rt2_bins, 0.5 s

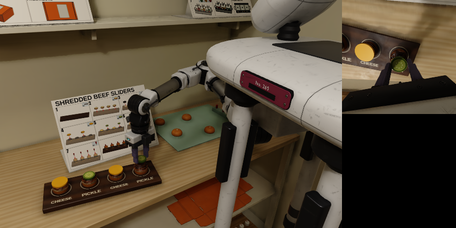R 451 333 88, 0 1 -100, 48 -88 -1, 43. Base. Camera -354 518 673, 84 -32 -43, -35 -94 2

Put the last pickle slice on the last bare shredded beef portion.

0 128 128 111 128 128 128 161 128 128 128
